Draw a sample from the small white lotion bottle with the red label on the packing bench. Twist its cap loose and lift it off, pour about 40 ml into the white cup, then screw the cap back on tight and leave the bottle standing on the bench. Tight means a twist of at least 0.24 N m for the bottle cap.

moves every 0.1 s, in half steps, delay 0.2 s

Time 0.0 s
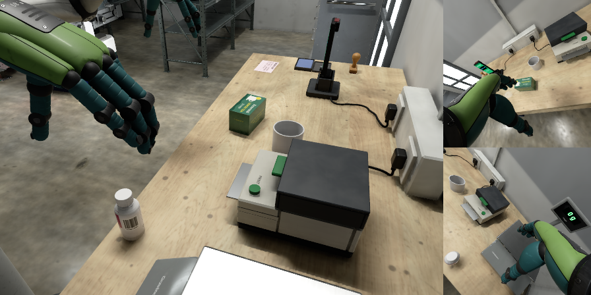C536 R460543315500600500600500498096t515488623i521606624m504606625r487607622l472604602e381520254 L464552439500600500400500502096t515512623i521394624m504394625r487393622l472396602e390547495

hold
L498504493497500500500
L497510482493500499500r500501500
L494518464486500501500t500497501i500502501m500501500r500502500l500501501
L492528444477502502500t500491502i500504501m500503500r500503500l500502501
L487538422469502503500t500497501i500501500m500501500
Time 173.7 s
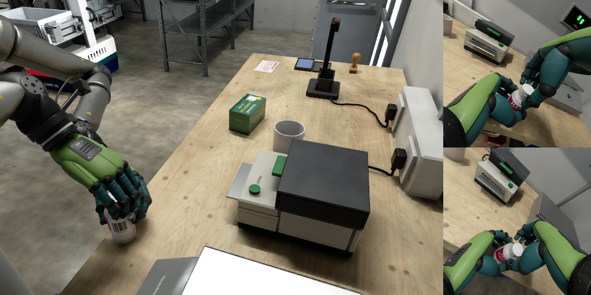C536 R445599345500600499598500482046t515517624i521578625m504578625r488579622l472580609e393534267 L446609344509541409400503491036t515480624i520430625m504428625r488429621l472433609e398594468

R501498498501432498500t500504500m500499500
R501500498501446498500t500501500m500498500r500498500l500499500 Lt495456482
R501502498503468500500t500506500i500494500m500493500r500493500l500493500
Rt500510500i500489500m500488500r500488500l500489500e497494495
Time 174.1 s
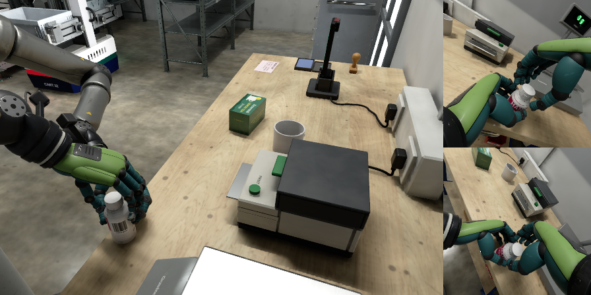C536 R445599345501600499594500535043t515518624i521576625m504577625r488577622l472579609e387533259 L446609344509541409400503491036t515480624i520430625m504428625r488429621l472433609e398594468

Rt500510500i500489500m500488500r500487500l500489500
Rt500510500i500489500r500494499l500489500
Rt500497500i500498500m500494500r500494499l500494500
Rt500503499m500499499l501496500
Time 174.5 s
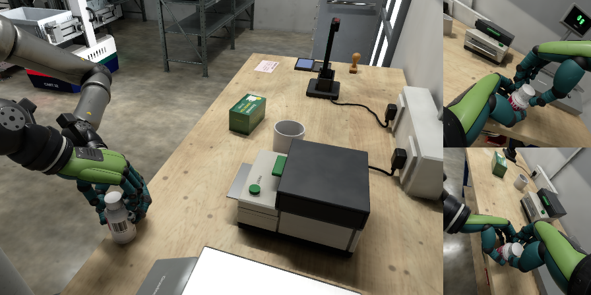C536 R445599345500600500590499543025t515525625i521566625m504565626r488564622l472568609e387532258 L446609344509541409400503491036t514480624i520430625m504428625r488429621l472433609e398594468

Rt500505498r500497500
Rt500508498i499497499m500499499r500497500l500497500
Rt500507499 Lt495456482r501505499
Rm501497499
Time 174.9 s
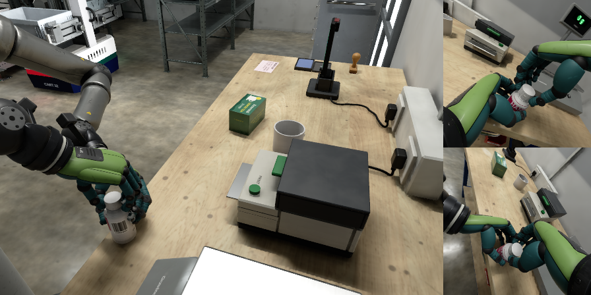C536 R445599345500600501590499543025t515525624i521566625m504564625r488560621l473562609e387533258 L446609344509541409400503491036t514480624i520430625m504428625r488429621l472433609e398594468

hold
hold
hold
R499500502t500504500i500498500m500498500
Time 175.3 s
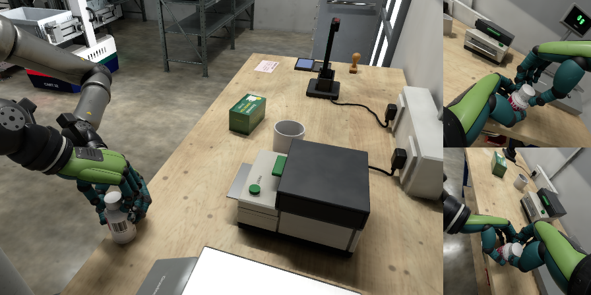C536 R445599345500600501590499543025t515525624i521565625m504564625r488558621l472560609e387533258 L446609344509541409400503491036t514480624i520430625m504428625r488429621l472433609e398594468

R497498500t500508498i500497499m500498499r500501500l500501500
Rt501522494i500490497m500494498
R500500500t503533488i499484494m500491496
Rt503533487i499482494m500490496
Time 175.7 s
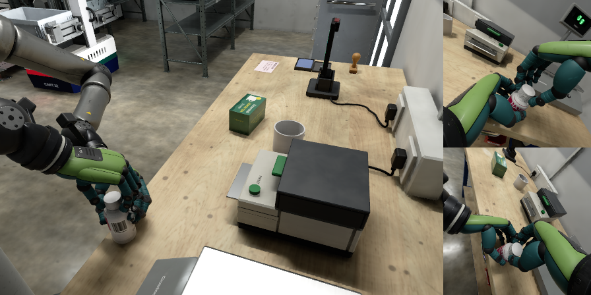C536 R444599345500600501590499543024t515526624i521566625m504565626r488559621l472560609e387532258 L445609344509541409400503491036t513480624i520431625m504428625r488429621l472433609e398594468

R502500501499500502500t503533487i499481493m501488495r500499500
R502500501499508502500i499480493
R502500501500516500500t503534486i499479493
R500500500500522500500t503535485m501487495
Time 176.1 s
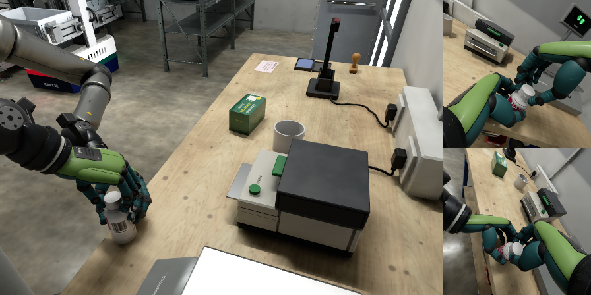C536 R444599345500600500591500542022t516528624i521566625m503564626r488559621l472561609e387532258 L446609344509541409400502491036t513480624i520431625m504428625r488429621l472433609e398594468

R500500500500526500500t504536485
R502500501500526500500t506538483i500478492m501486494
R500500500500526500500t508542479i500476490m501484493
R500500500500516500500t509543478i499476490
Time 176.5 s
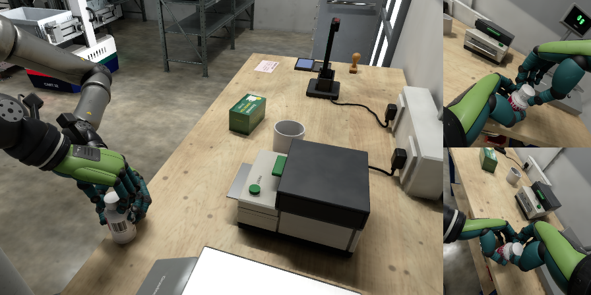C536 R444599345500600500597500526022t512528624i521565625m504565626r488558621l472561609e389533260 L445609344509541409400502491036t513480624i520431625m504428625r488429621l472433609e398594468

Rt510543478m500483492
hold
hold
R501500498499512502500t512542479i495476490
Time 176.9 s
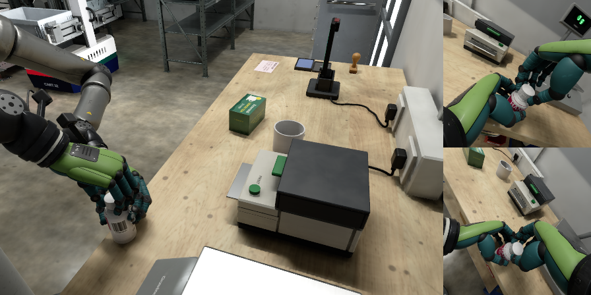C536 R444599345500600501599499517020t511529624i525564625m504566626r488558621l472561609e389534261 L446609344509541409400502491036t513480624i520431625m504428625r488429621l472433609e398594468

R503500500499522502500
R503500500500516500500
hold
Rt514543478 Lt501457483m500515494
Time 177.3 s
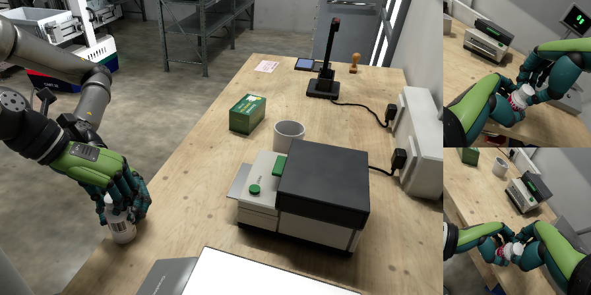C536 R444599346500600501600500508021t511529624i519565625m503565626r488558621l472561609e391534263 L445609344509541409400503492036t509480624i520431625m505428625r488428621l472433609e398594468

hold
R501500496497504500500
R501500496497512500500 Lt502457483
R500500497500520500500e507494514
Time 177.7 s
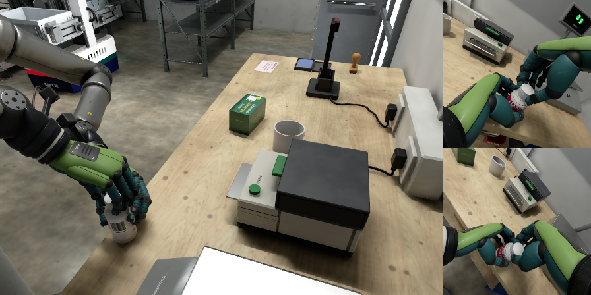C536 R444599345500600501600500507021t511529624i519565625m503565626r488558621l472561609e391534264 L445609344508541409400503492036t509480624i520431625m504427625r488427621l472433609e398594468

R501500496500516500500 Lt503457483
R501500496499508502500
Rt516543478 Lt504457483
hold
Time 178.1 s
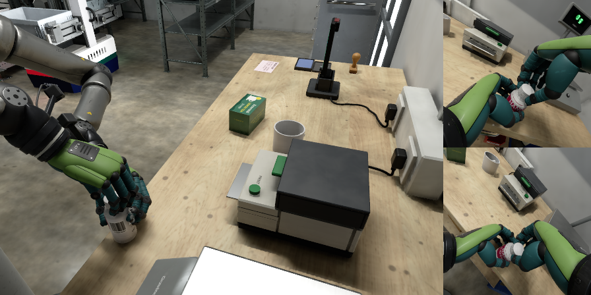C536 R444599345501600501600499499021t510529624i519565625m503566626r488558621l472561609e392533265 L445609344508541409400503492036t509480624i520431625m504427625r488427621l472433609e398594468

Lt505457484m500516494
Rt512532487i501482494m501488495
Rt504510498i500495499m500496499
Rt500499500i499501500m500501500r500501500l500501500
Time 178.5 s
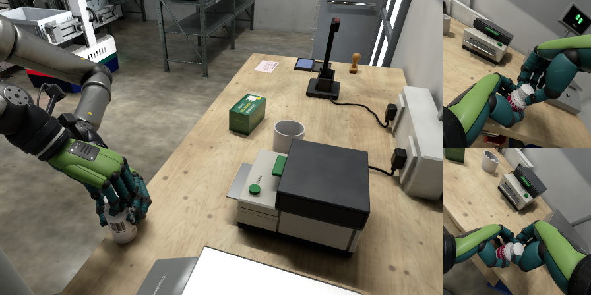C536 R444599345500600500600500499021t510529624i519565625m503566626r488558621l472561609e392533265 L445609344508541409400503492036t509480624i520431625m504427625r488427621l472433609e398594468

Rt500499500i499501500m500501500r500502500l500502500 Lt505456483
Rt501499500i499501500r500502500l500502500
hold
Rt501496499i499503499m500504499r500505500l500505500
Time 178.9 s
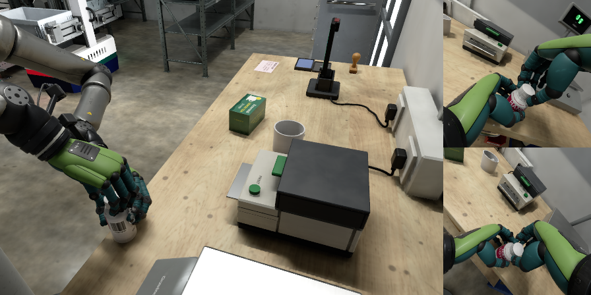C536 R444599345500600500600500498026t509526624i520567626m503568626r488559621l472562609e392533265 L445609344509541409400503492036t511480624i520431625m504428625r488428621l472433609e398594468

Rt503492500i500508499m501508499r500511500l500510500
Rt504494500i501509499m501505500r500511500l500510500
Ri502505500m501502500r500508500l500508500
Rt502497500i502502500m501502500r500507500l500507500
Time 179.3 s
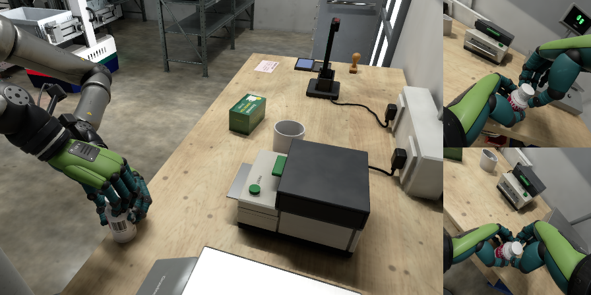C536 R444599345500600500600500497037t512521624i519573625m503573625r488568621l472570610e392533265 L446609344509541409400503491036t511480624i520431625m504428625r488429621l472433609e398594468

Rt501494501i501503501m500506500r500508500l501508500 Lt505455483
Ri500502500
Rt501497500
Rm500501500
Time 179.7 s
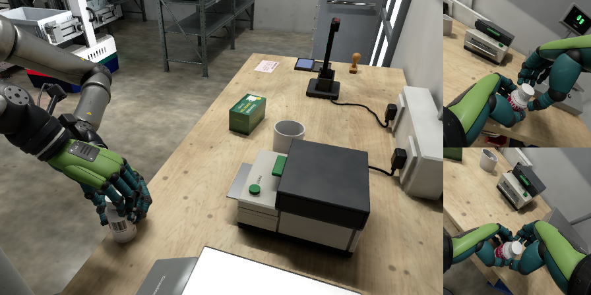C536 R444599345500600500600500497047t514516624i521579626m504577625r488578621l472580610e392533265 L446609344510541409400503491036t512480624i520431625m504428625r488429621l472433609e398594468

hold
hold
hold
hold
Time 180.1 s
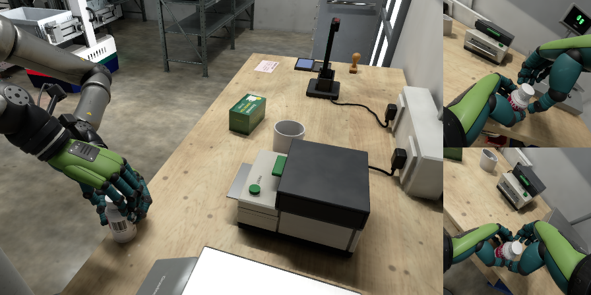C536 R444599345500600500600500497050t515514624i521579625m504579625r488579621l473582610e392533265 L446609344510541409400503491036t512480624i520431625m504428625r488429621l472433609e398594468

Ri500501500r500501500
R500492500t500499500m500501500l500501500 L499506502t504462487i501522492m500512495r500504500
R500482500t500497500i500503500m500503500r500503500l500503500 Lt502474493i501515495m500508497r500503500
R498464499i500503500m500503500r500503500l500503500 L496504502t500491499i500505499m500503499r500501500
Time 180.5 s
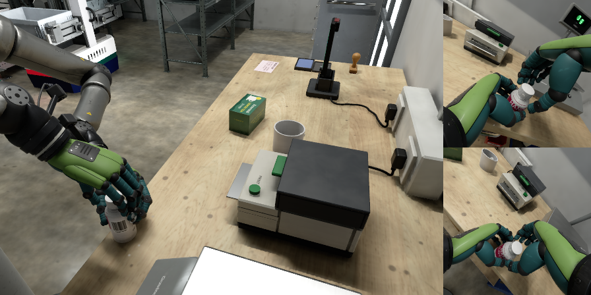C536 R444599345500600500600500497050t515514624i521579625m504579625r488580621l473582610e392533265 L446609344510541409400503491036t512480624i520431625m504428625r488429621l472433609e397594468

R497448495 L496502502t499500500i499499500m500499500r500499500l500499500
R492430485t500496500i500504500m500504500r500504500l500503500 Lt499501500i499499500m500499500r500498500l500498500
R487418478t500498500i500502500m500502500r500502500l500502500e477450478 Li499499500m500499500
R482410475t500495500i500504500m500504500r500504500l500502500 Lt499501499i499499500m500498500r500498500l500497500
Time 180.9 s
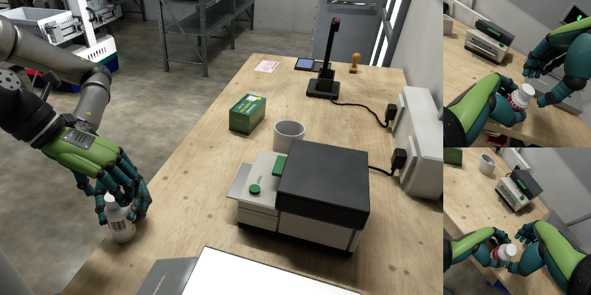C536 R444590344500600500600500497056t515512624i521582625m504582625r488583621l473585610e390527263 L445610345510541409400503491040t513483625i521429625m504427625r488428621l472432609e397594469

R482416472t500498500i500502500m500502500r500502500l500501500 Lt500505499i499495500m500495500r500495500l500494500
R487436478t500496500i500503500m500503500r500503500l500503499 Lt501509499i500488500m500489500r500489500l501488500
R490456487 L500498500t502502500i500494500m500495500r500494500l500491500
R495478496 L501496506t502503501i501493500m500493500r499492500l501491500
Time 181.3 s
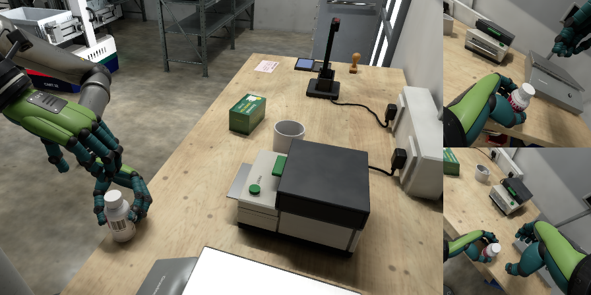C536 R440571338500600500600500497064t515508624i521586625m504586625r487587621l473588609e384518258 L445610345510541409400503491047t512486624i520425625m504423625r488423621l472427609e397594469

L498490512i501496500l500493500
L498484522t501507500i501491500m500490500r500490500l500490499
L500478531t501502500i500497500m500497500r500497500l500497500e503464531
L498470537t501506500i500494500m500494500r500494500l501498500
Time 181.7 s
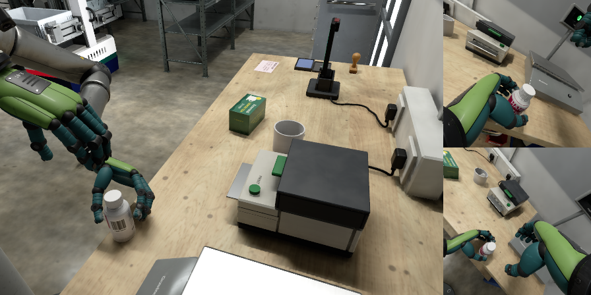C536 R439567337500600500600500497067t515505624i521588625m504588625r487588621l473590609e383516257 L445608346510541409400503491061t514491624i521416625m504414625r487414621l472414609e397592471

L498462540t500503500i500497500m500498500r500497500l500498499
L495452543t500508500i500492500m500492500r500492500l500493497
L494444545t500503500i500497500m500497500r500497500l500496499
L494438542t500507500i500493500m500493500r500493500l500493497
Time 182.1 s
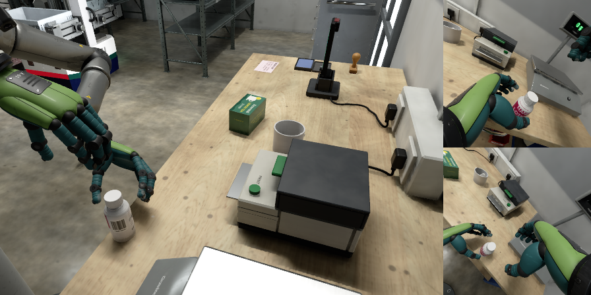C536 R439567337500600500600500497067t515505624i521588625m504588625r487588621l473590609e383517257 L444601355510541409400503491073t515496624i521410625m504408625r488407622l473410609e396580480

L496438539t500505500i500496500m500496500r500496500l499493497
L498454530i500497500m500498500r500499500
L497472519
L498486509r500501500
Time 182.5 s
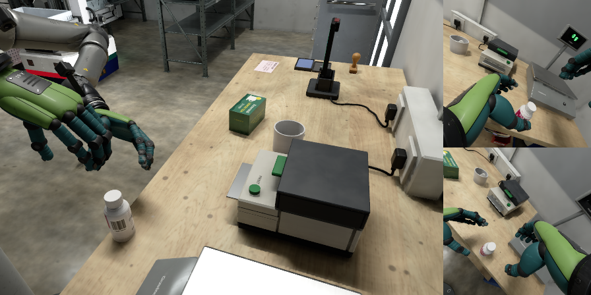C536 R439567338500600500600500497067t515505624i521588625m504588625r487588621l473590609e383517257 L443588364510541409400503491088t515504624i521402625m504401625r488400622l472402606e395565488

hold
hold
hold
hold
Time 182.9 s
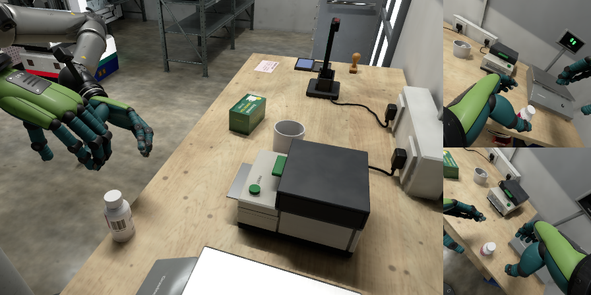C536 R439567337500600500600500497067t515505624i521588625m504588625r487588621l473590609e383517257 L443585366510541409400503491088t515505624i521402625m504401625r488401622l472401605e395563489

hold
hold
hold
hold
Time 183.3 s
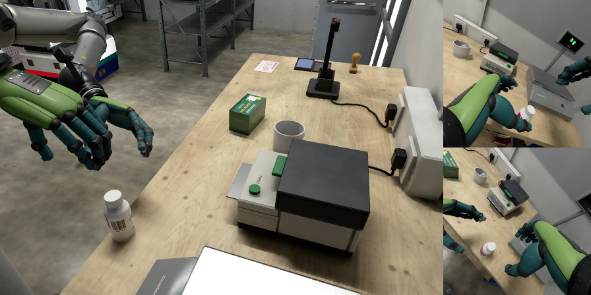C536 R439567338500600500600500497067t515505624i521588625m504588625r487588621l473590609e383517257 L443585366510541409400503491088t515505624i521402625m504401625r488401622l472401605e395563489

hold
hold
hold
hold
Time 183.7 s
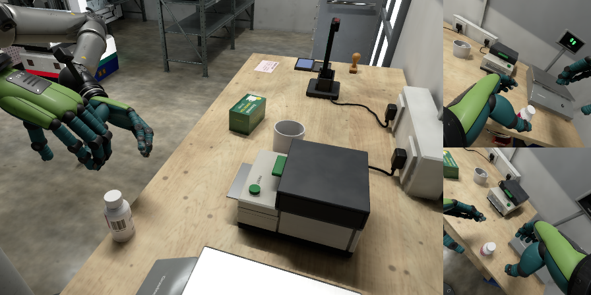C536 R439567338500600500600500497067t515505624i521588625m504588625r487588621l473590609e383517257 L443585366510541409400503491088t515505624i521402625m504401625r488401622l472401605e395563489

hold
hold
hold
hold
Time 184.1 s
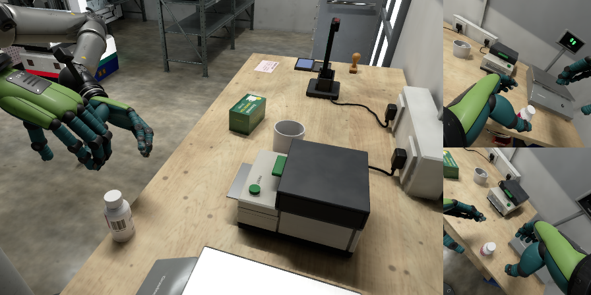C536 R439567338500600500600500497067t515505624i521588625m504588625r487588621l473590609e383517257 L443585366510541409400503491088t515505624i521402625m504401625r488401622l472401605e395563489

done
